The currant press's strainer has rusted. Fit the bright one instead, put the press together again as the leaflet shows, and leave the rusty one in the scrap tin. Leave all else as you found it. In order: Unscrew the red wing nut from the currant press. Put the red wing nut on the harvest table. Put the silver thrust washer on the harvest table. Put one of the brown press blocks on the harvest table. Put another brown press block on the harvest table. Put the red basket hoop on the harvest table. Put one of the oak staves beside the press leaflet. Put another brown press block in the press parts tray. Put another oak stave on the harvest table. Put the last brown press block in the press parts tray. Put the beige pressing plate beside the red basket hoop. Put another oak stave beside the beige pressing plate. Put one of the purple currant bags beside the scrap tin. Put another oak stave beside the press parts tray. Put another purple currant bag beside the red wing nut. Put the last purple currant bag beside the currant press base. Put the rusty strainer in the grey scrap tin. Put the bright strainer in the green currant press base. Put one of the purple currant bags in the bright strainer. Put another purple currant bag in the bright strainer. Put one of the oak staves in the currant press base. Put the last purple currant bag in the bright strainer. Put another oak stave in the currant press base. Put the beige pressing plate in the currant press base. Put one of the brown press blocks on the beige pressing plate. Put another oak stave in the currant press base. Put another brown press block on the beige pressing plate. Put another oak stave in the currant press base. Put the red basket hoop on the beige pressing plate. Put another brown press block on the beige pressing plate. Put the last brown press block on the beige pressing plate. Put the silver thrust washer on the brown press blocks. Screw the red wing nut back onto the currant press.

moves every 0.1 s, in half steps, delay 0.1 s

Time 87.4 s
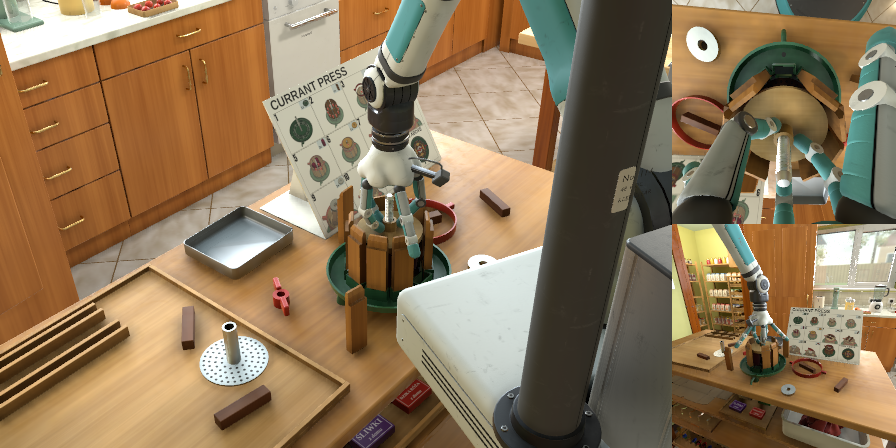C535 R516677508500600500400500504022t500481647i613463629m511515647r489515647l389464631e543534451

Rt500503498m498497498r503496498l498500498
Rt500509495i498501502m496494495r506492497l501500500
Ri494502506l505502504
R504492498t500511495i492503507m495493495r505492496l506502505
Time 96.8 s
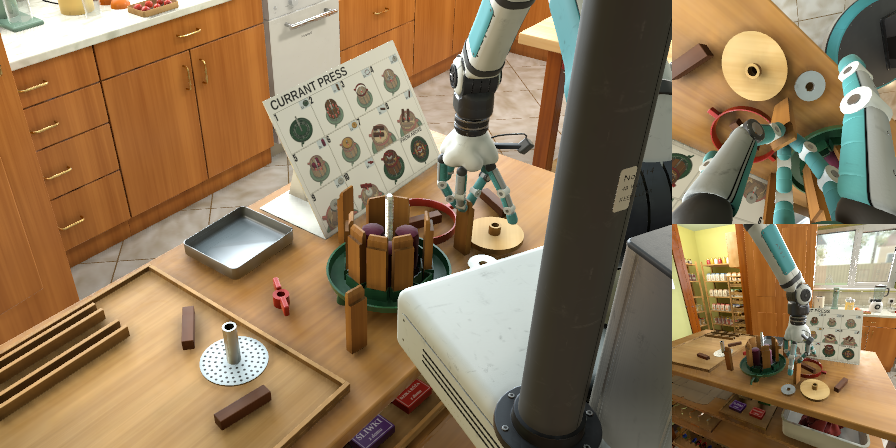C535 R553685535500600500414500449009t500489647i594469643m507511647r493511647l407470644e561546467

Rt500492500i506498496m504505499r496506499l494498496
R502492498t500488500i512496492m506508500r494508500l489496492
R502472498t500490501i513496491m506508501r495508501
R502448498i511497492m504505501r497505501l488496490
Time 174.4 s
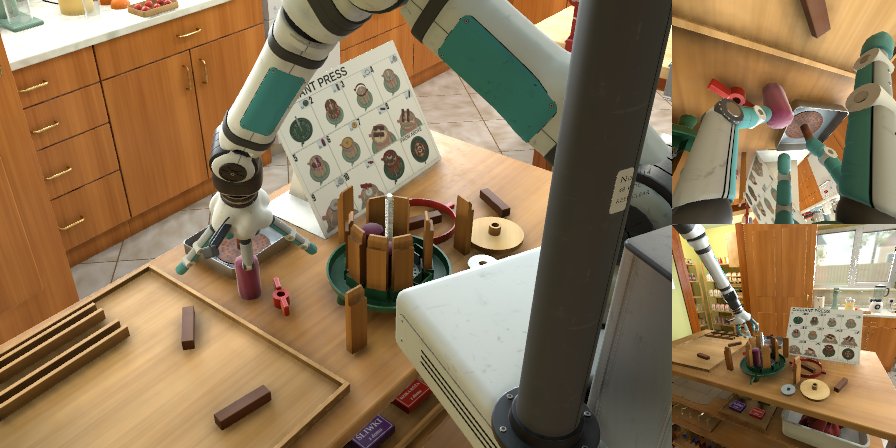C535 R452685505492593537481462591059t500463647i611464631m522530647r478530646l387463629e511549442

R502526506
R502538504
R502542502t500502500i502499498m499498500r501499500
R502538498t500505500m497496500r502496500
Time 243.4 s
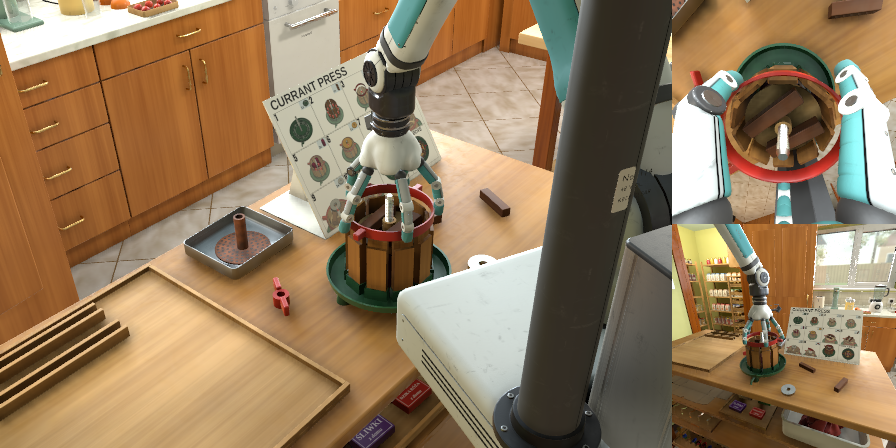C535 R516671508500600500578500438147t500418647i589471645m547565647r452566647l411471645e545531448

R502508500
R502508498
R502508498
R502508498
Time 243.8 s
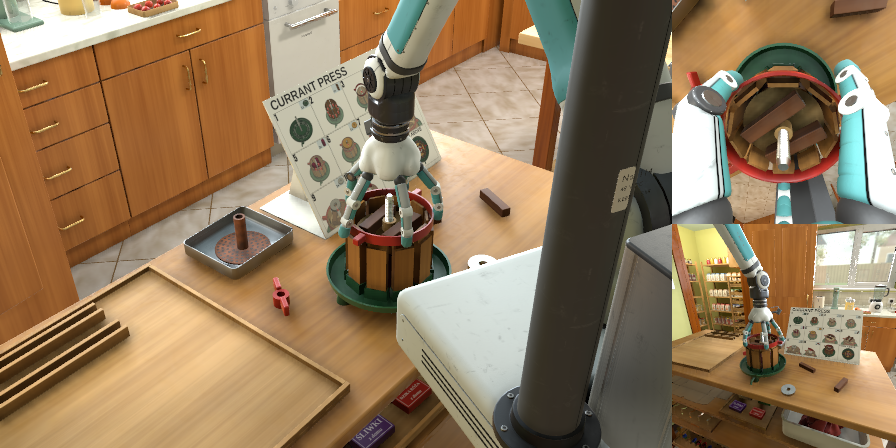C535 R516673508500600500578500438147t500418647i589471645m547565647r452566647l411471645e544533450

R502506500
R504506500
R504504500
hold
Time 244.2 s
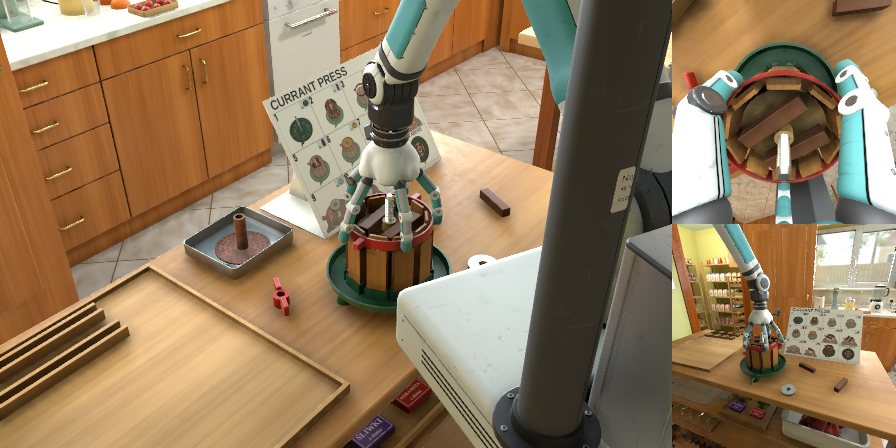C535 R516676509500600500578500438147t500418647i589471645m547565647r452566647l411471645e544533451

R502496498
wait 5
R504498498t500507502m496495501r505495502
Rt500501500m499499500r501499500
R504496498t500499500m500501500r500501500
R504494500m500501500r500501500
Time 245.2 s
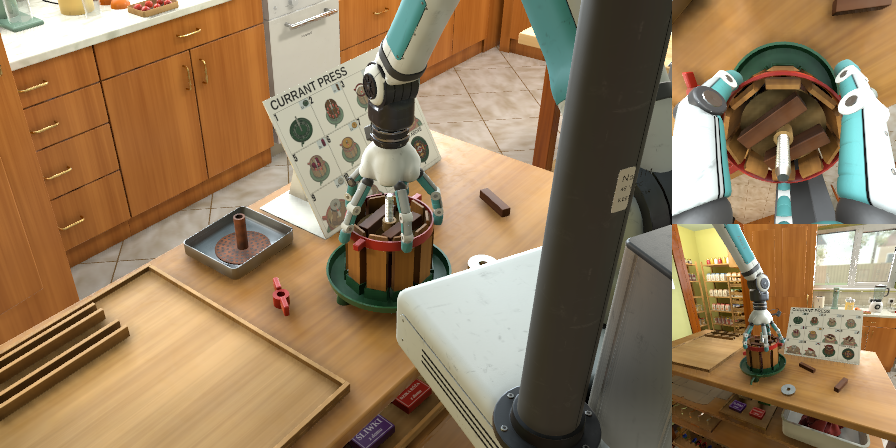C535 R516675508500600500578500438149t500417647i589471645m548566647r452567647l411471645e544533450

Rm500501500r500501500
R502492498t500499500m501501500r499501500
R502476498t500496501m503503501r497503501
R504454498t500495500i511497494m504505500r496504500l489497494
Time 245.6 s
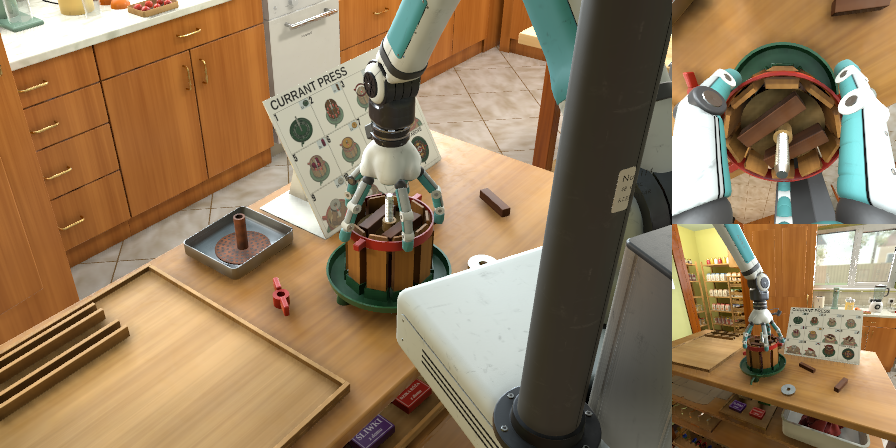C535 R516674508500600500578500438153t500415647i589471645m549568647r450569646l411471645e544532449

R508428502500498500500i516495490l484495490
R514410510500494500500i516495489l484495489
R533410531500484500500t500499500i511496491l488496491
R556424550498474500500t500502500i510496492m499499500r502498500l490497492
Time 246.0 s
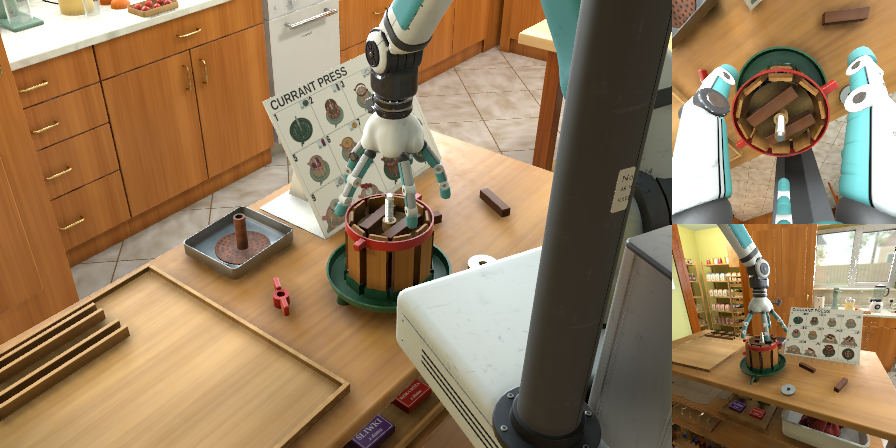C535 R517660509500600501580500440158t500411647i603467637m552572647r447572646l397466637e548526443

R572454568498468500500t500506500m497496500r504496500
R580484576500464500500t500509500i504499497m495493500r505493500
R582512576500462500500t500510500m494492500r506492500
R580534574500462500500t500509500m494492500r506492500
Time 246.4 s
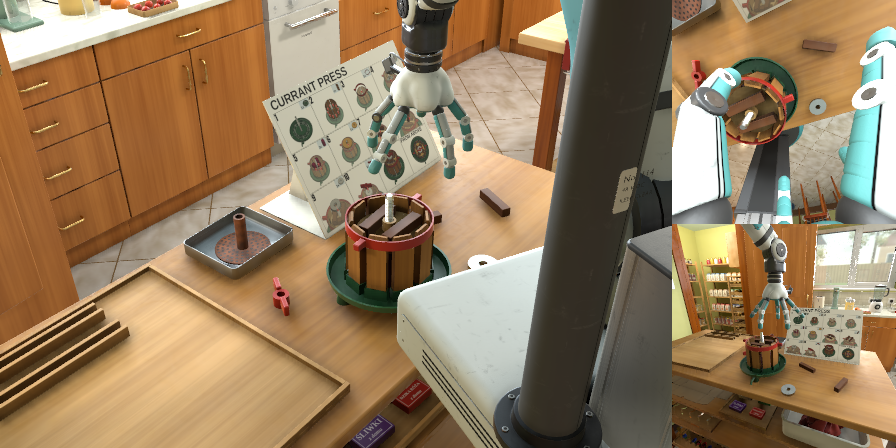C535 R531649524499600500592500460151t500417647i613463629m549568647r451568647l388464630e555526445

R578552570502464498500t500507500m494492500r506492500
R574564566502466498500t500505500m494492500r506492500
R570572562502468500500t500505500m494491500r506491500
R566576560502470500500t500506500m494491500r507491500
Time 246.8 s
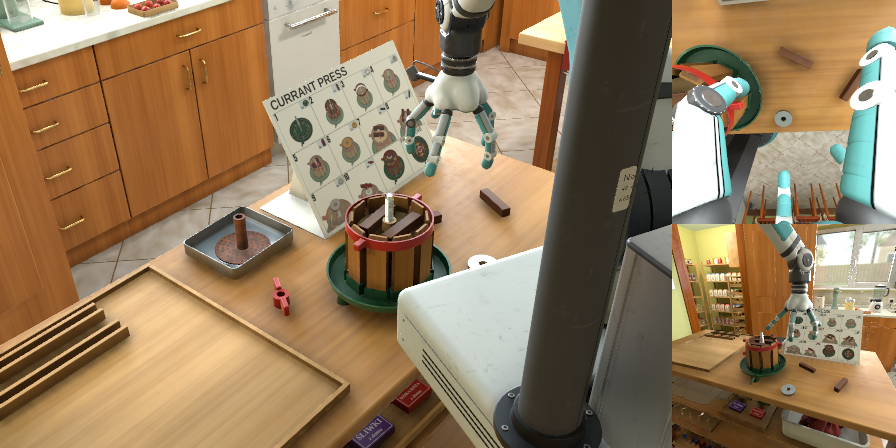C535 R548660540500600499599500487127t500427647i613464629m542558647r458557647l388464630e560537459

R566578562502470500500t500507500m494491500r507491500
R566578562502468500500t500508500m494491500r507491500
R566578562502468500500t500508500m493491500r507491500
R566576562502470500500t500508500m493491500r507490500
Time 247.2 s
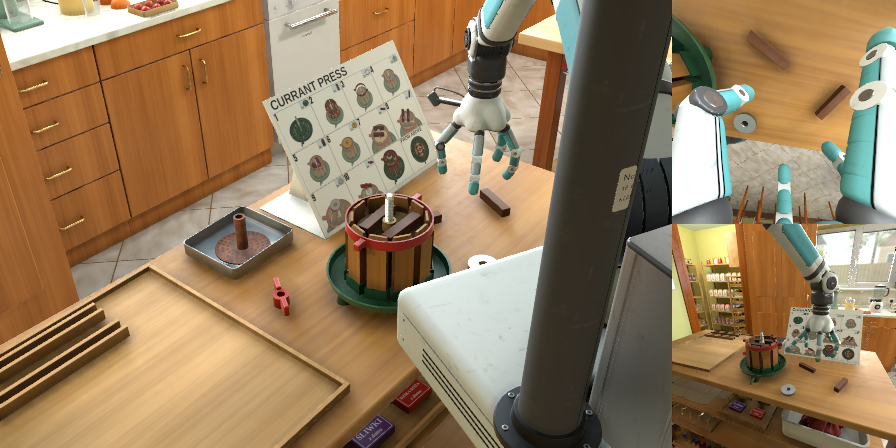C535 R563678554500600499599501511104t500435647i613464629m534547647r467546647l388464630e566553473

R562572556502472500500t500508500m493491500r507490500
R554564548504474498500t500508500m493491500r507490500
R539548535504480498500t500509500m493490500r507490500
R525530523502488500500t500510500m493490500r506491500
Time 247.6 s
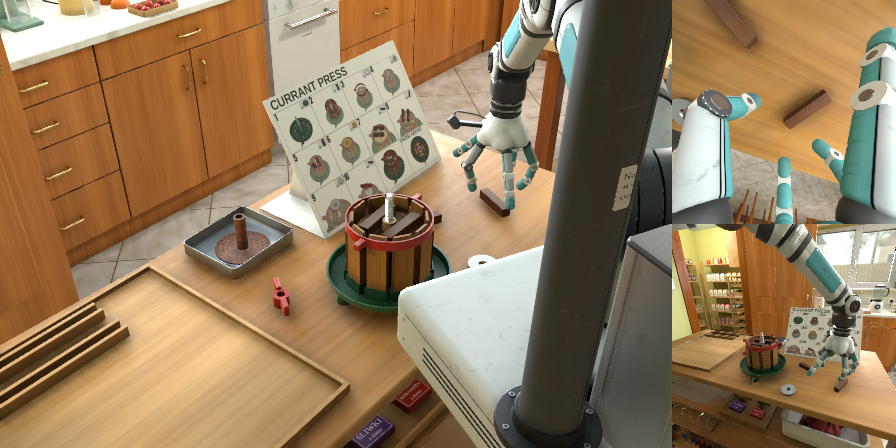C535 R576694567500600499594500533079t500446647i613464629m526536647r475535647l388464630e573574483

R512514510t500511500m493490500r506491500
R502502502502498500500t500511500m496495500r503495500
Rt500511499m497495499r503496499
Rt500511499
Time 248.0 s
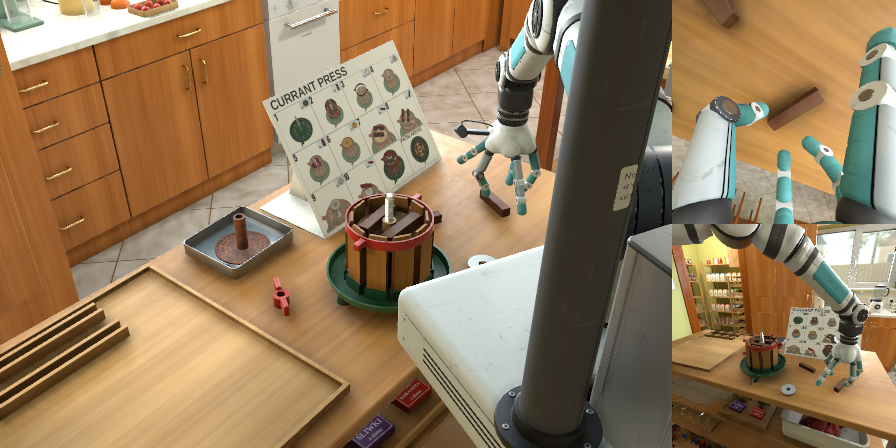C535 R580698570500600500592500538051t500461647i613464629m518525647r482525647l388464630e575581484

Rt500506500
Rt500505500m499499500r501499500
Rt500501500
R500502496t500504498i499500501m497496498r502497499l501500501
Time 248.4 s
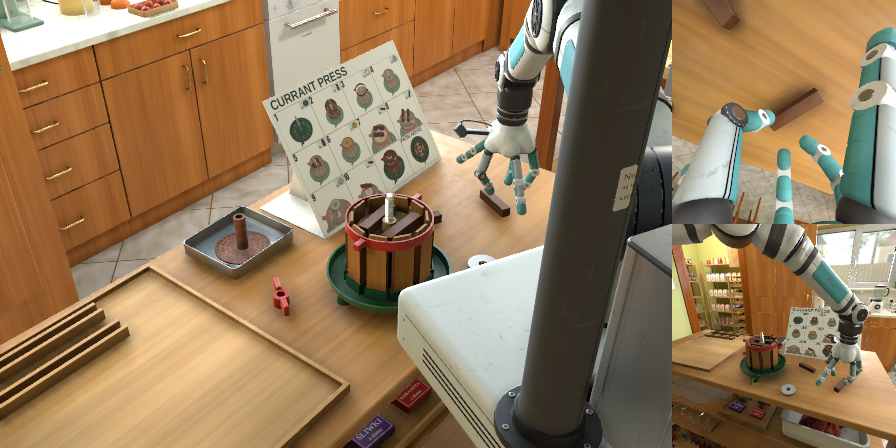C535 R580698570500600500592500538042t500470647i613464629m517522647r483523646l388464630e574581484

R498520496500502500500t500502500i500499500m499500500r500500501l500500499
R496540496500504500500t500503499i499500500m498498499r501498499l501500501
R498546498t500499501i500500499m500501501r500500501l499500499
R500540498t500502501m498497501r502497500
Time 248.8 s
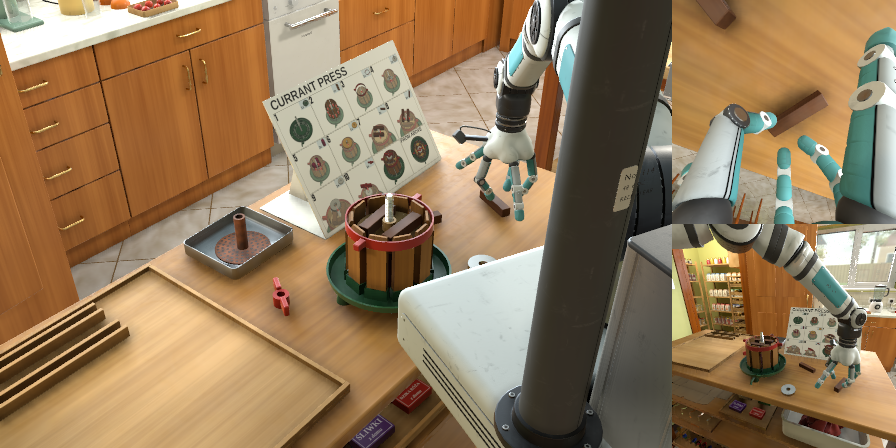C535 R579703570500600500593500537038t500472646i612463630m515521646r484522646l388464630e574585485

R500524498t500503501r502497501
R500508498t500505500m497496500r503496500
R500502496t500505500m497495500r503496500
Rt500505500m497495500r503495500
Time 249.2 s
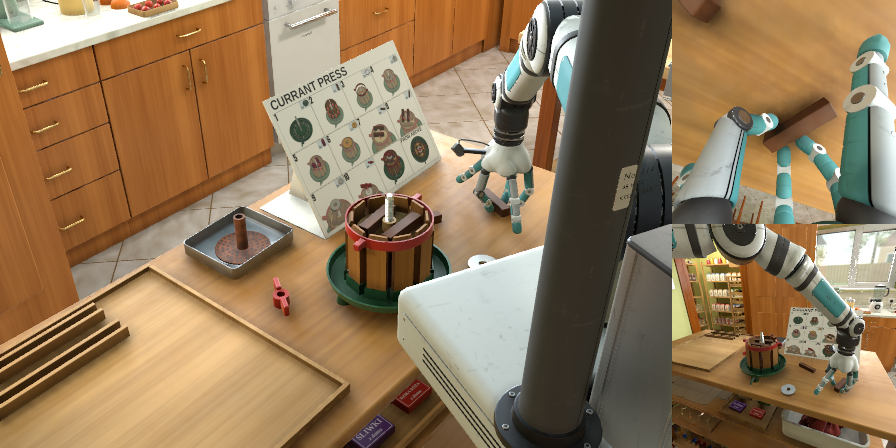C535 R579710570500600500593500537030t500476647i609464633m513518647r487518647l387464629e574590486

Rt500505500m497495500r503496500
R500498498t500505500m496495500r504495500
Rt500501500m499499500r504495500
Rt500502499m498497499r501498499
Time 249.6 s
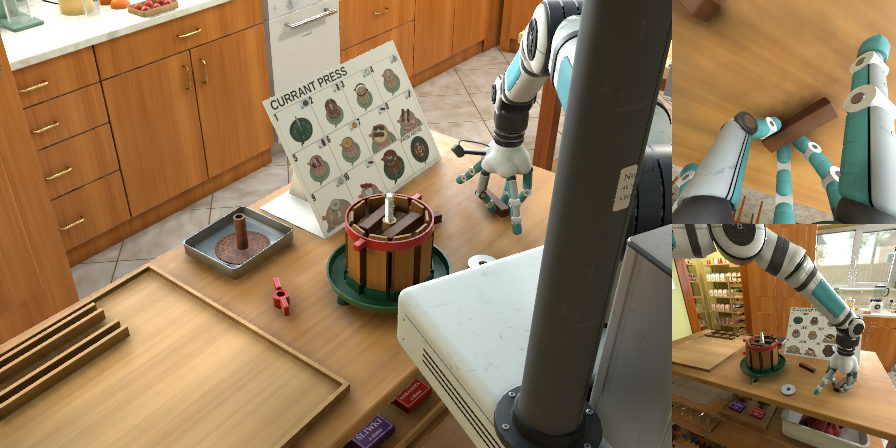C535 R579710570500600500593500537020t500480647i609465633m510514648r490514647l387464629e574590486

R500496498t500506497i503499497m497494497r502496497l502500502
R500478498t500511495i501500500m495491495r504494495l506502505
R498456494t500513494i497501503m494490494r505492495
R483434480500496500500t500512493i495502504m495491494l506502505
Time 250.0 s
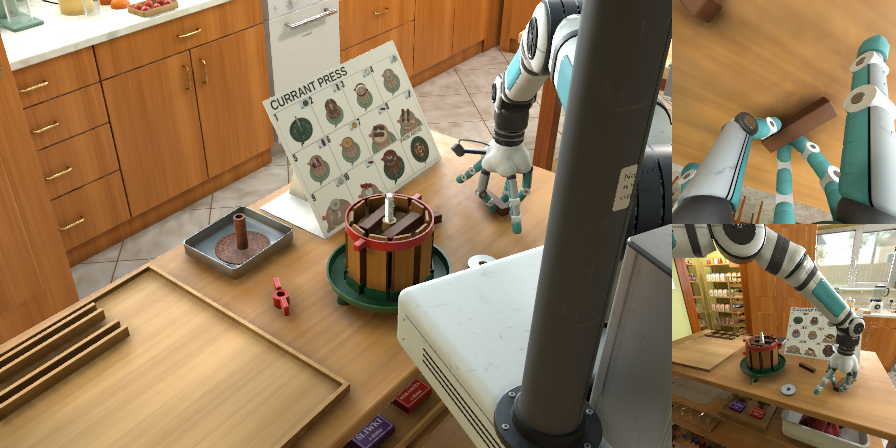C535 R579708570500600500593500537017t500481647i608465633m509513647r491513646l389464631e574588485

R467420465500492500500i494502505r503492496l506502505
R450416447500488500500t500511494i494502505m496491495l506502505
R436422432500484500500i495502504m497490495l506502504
R430430424498480500500i497501502r502492496l506502504
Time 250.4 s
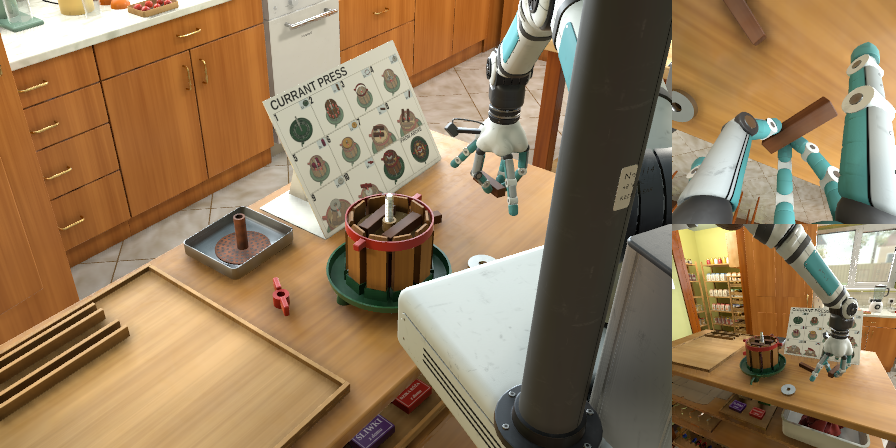C535 R573692563500600500591500542016t500482646i603467638m508513647r492513646l397467637e571569481

R428434420498480500500l507502504
R428434420498480500500l507502504
R428432422498480500500
R428432422498480500500m498490495r501492496l505502503
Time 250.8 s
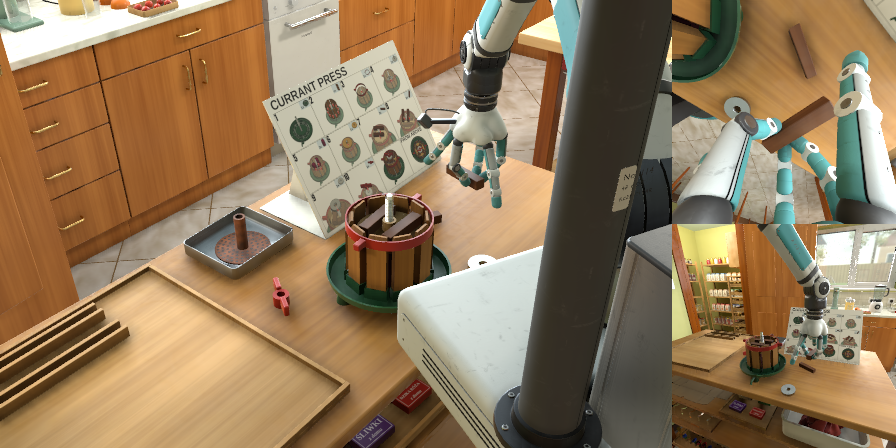C535 R555676544500600501582499557016t500481647i597469642m508513647r492513646l406469643e561543466

R428432422498480500500
R430434422498480500500
R430436424498480502500
R432442426498480502500
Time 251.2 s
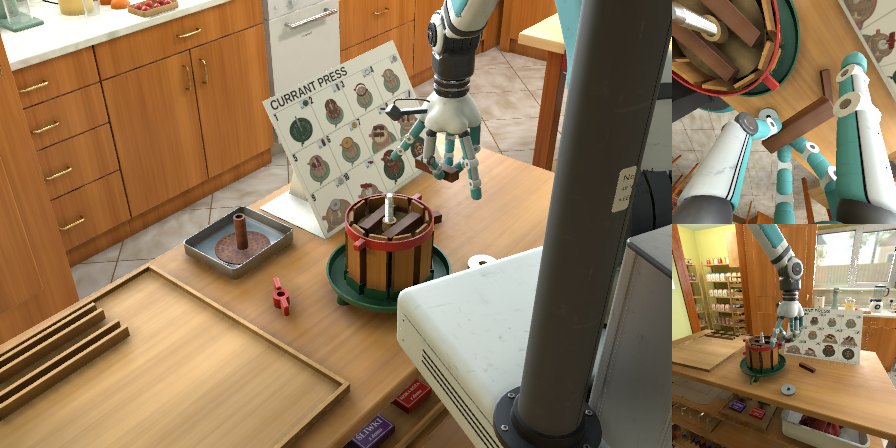C535 R541663529501600501574499567016t500481647i597469642m508512647r492512646l409471645e557532454

R434450428498482500500
R446474442498486500500
R461502457500488500500t500512494m499490495r500491496
R479536477
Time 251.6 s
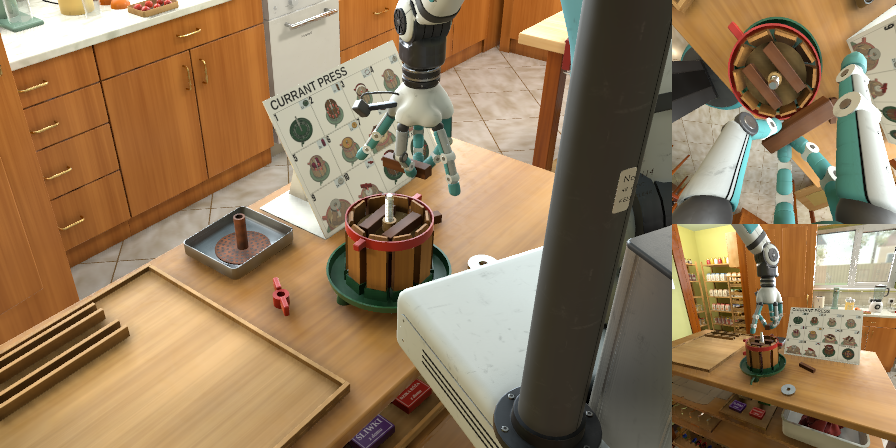C535 R526654513501600500563499577016t500481647i597469642m508512647r492512646l410471645e552524440

R494558490498498502500
R502558498
R502544500
R502522498
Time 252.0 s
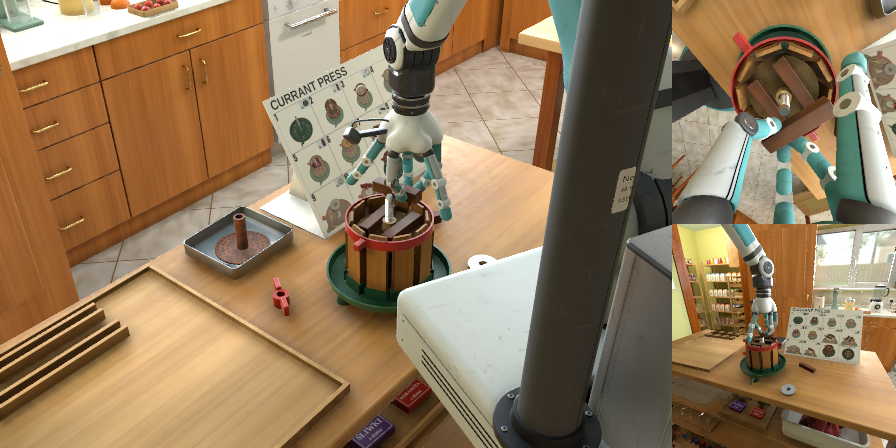C535 R524665511500600500562500579016t500481647i597469642m508512646r491512646l410471645e550528446

Rm500490496r500492497
hold
R502498500
hold
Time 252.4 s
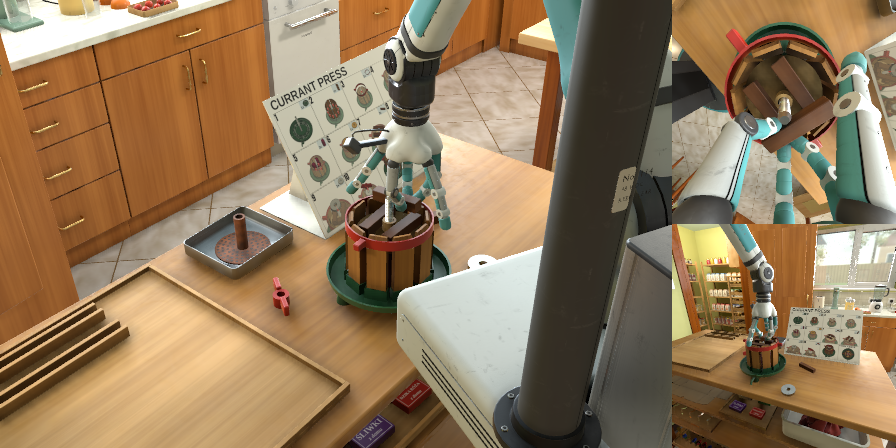C535 R524667511500600500562500579016t500481647i597469642m508512646r491512646l410471645e549529447

hold
R504498500
Rt500513493m501490496r499492497
hold
hold
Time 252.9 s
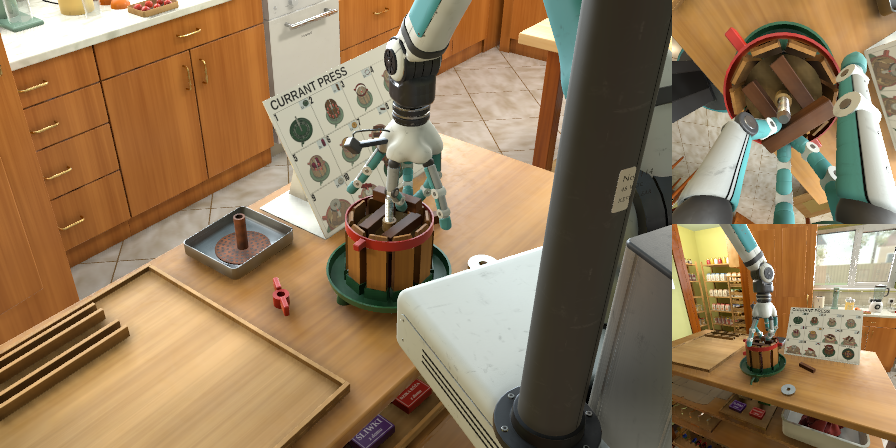C535 R524667511500600500562500579016t500481647i597469642m509512646r491512646l410471645e549529447

R504508498
R506516498498500502500
R506520498
R504518498r498492497
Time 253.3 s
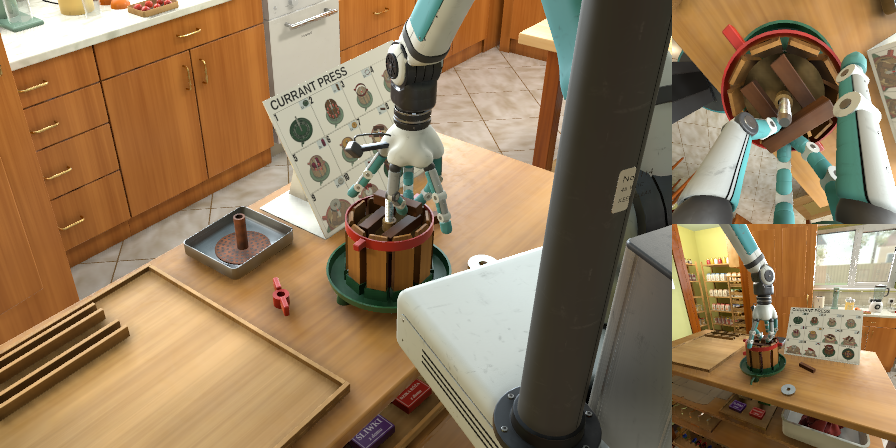C535 R524670511499600499562501578016t500481647i597469642m509512646r491512646l410471645e549530449

hold
R502500498
hold
hold
Rt500507497i502499499m500495499r499496499
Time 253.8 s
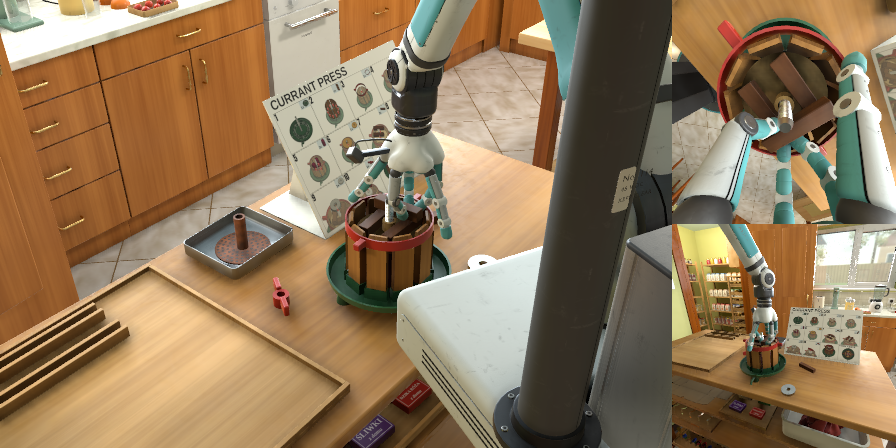C535 R524672510499600499562501579017t500481647i597469642m509512646r491512646l410471645e549531450

Rt500501500i501500500m500499500r500499500
R502496498t500499500m501500500r499500500
R502494498i499500501m501500499r499500499
Rt500500499m501501499r499501499
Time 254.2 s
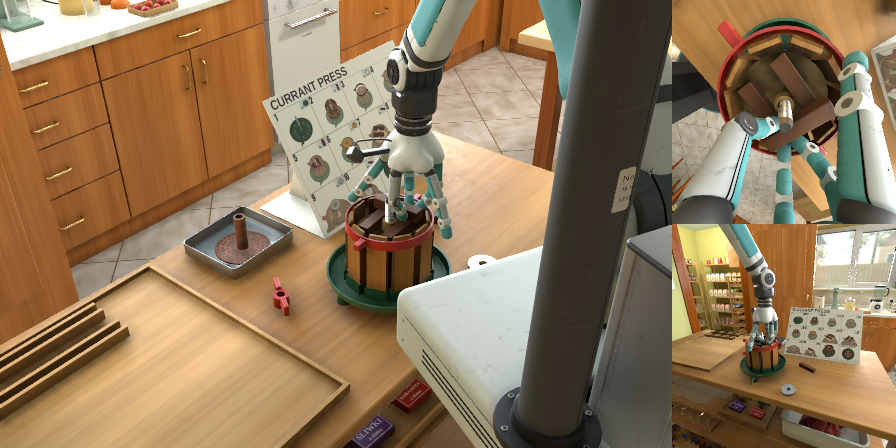C535 R524671510499600499562501579019t500479648i597469642m509513647r491513647l410471645e549531450

R504492500t500499499i502499499m502501500r499502500l499500499
R504472500t500496499i503499498m504505500r496505500l497499499
R504450500t500493499i508498494m506508500r495507500l488496493
R504426498t500495500i506498496l485495490
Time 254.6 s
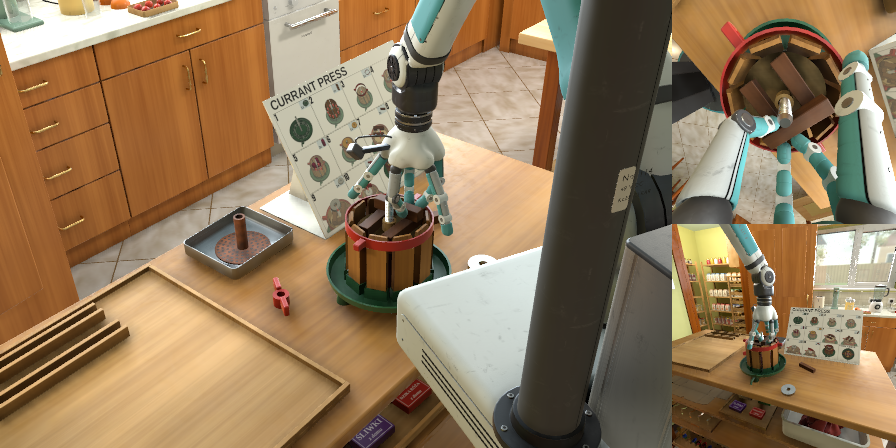C535 R525669511499600499562501579024t500477647i598468641m511515647r489515646l409471644e550529448

R504412504500496500500t500499500i510497492m503504500r497504501l486495490
R511430526500484500500l490496492
R518462549500470500500t500499500i506498495m501502500r498502500l493497494
R524498573500456500500t500499500i506498494r499502500l496499496
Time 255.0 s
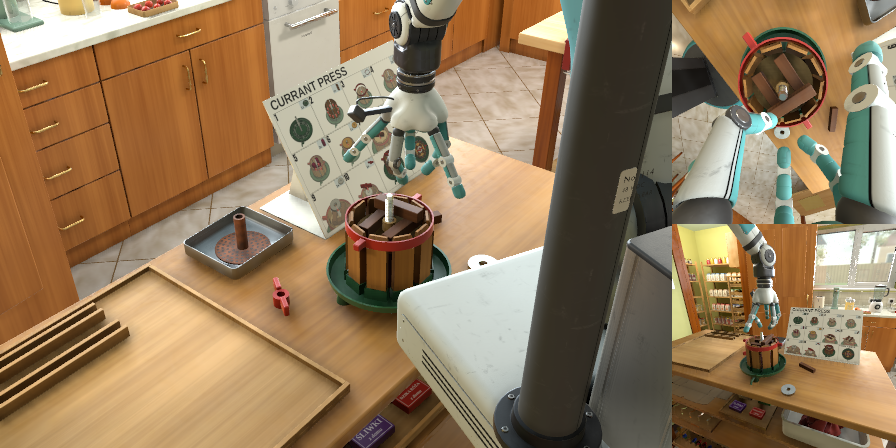C535 R525652513499600500557501582036t500473646i606466635m515521646r485521646l391465633e553524440

R529526589500448500500
R533550589500448498500i504499497l497499497
R531564583502448500500
R528578577502452500500
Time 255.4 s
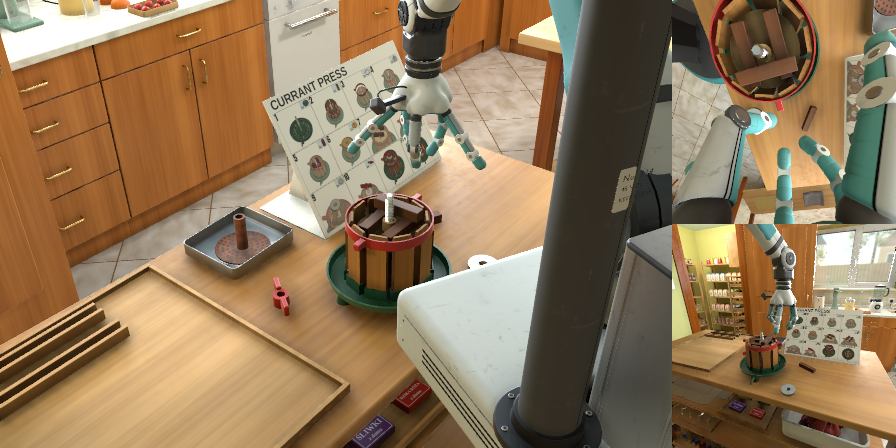C535 R531657531500600499524501597039t500473646i612464630m516523646r484522646l390464632e553533454

R526588573502456500500l497499497
R522598567502458500500
R522602561504462500500
R520598555504466500500
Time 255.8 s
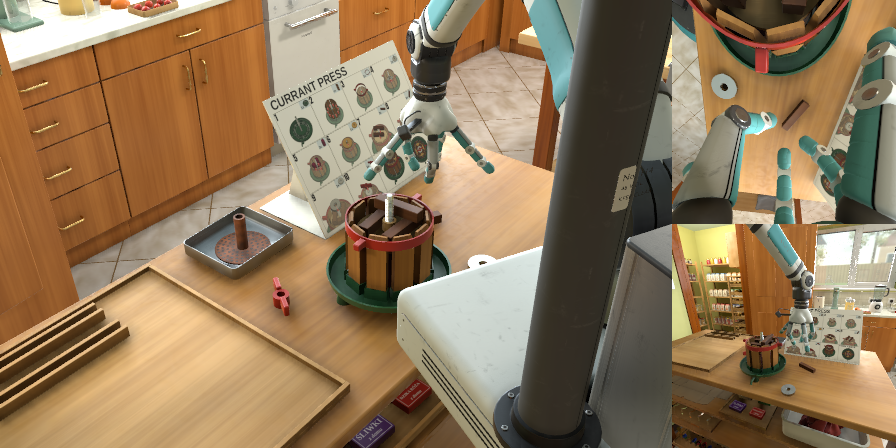C535 R536676548500600498489502599039t500472646i613464629m516523646r484522646l389464631e553551470

R518588549502468502500
R513568538502476502500
R509544526504486500500
R502520512504494500500
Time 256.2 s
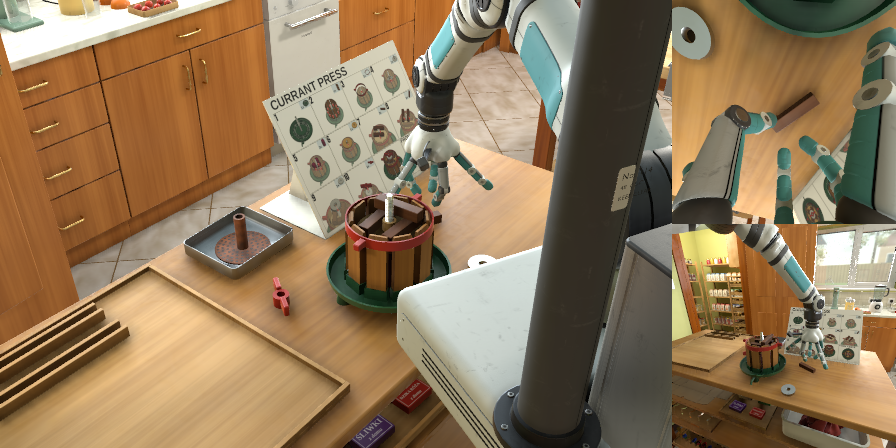C535 R540697560500600499465501594039t500472646i613464629m516523646r484522646l389464631e554573481

R500504502502498500500
hold
hold
hold
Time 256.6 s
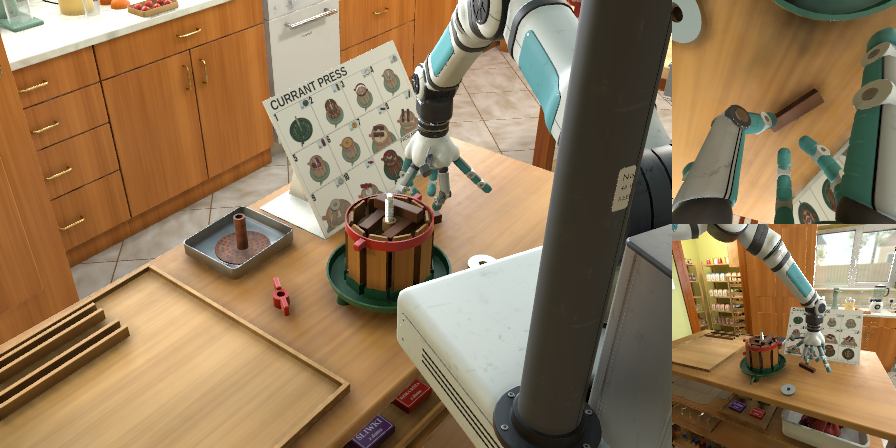C535 R540699561500600500463500593039t500472646i613464629m516523646r484522646l389464631e554574481

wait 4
R502520498
R504540498t500501500m499499500r500499500l498500498
R504548498t500505500m498496500r502496500
R502540498
